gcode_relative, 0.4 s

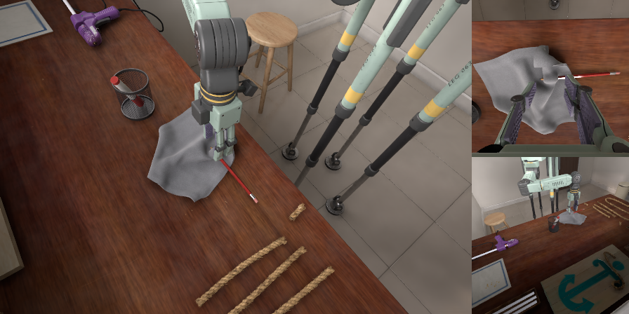R 461 436 812, -1 0 -100, -69 72 0, 50. Camera 409 791 1312, 0 -54 -84, -98 -16 10

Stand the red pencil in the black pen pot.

G91 G1 X-0.3 Y-0.2 Z0.5 A0.0 B0.0 C6.8 S49.9
